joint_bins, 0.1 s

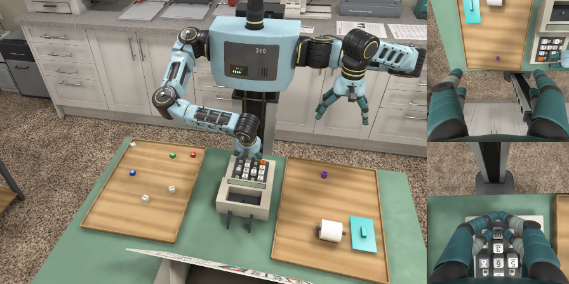R joints 67 9 -81 89 91 -99 -10, 326 40 60, -42 0 -91, 0 100 0, 0, tips 19 -5 130, 19 6 130, -19 15 130, -19 -15 131. L joints 105 77 -73 120 -70 115 -42, 357 314 300, 0 0 -100, 0 -100 0, 112, tips 19 66 131, 19 -66 131, -19 -66 131, -19 66 131. Torso joints 726. Base. Camera 1225 159 909, -73 -20 -66, -24 97 -4

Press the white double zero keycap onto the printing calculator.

128 128 128 128 128 128 128 0 128 128 128 128 128 128 128 128 128 128 128 128 128 128 128 128 128 128 128 255 128 128 128 128 128 128 128 128 128 128 128 128 128 128 128 128
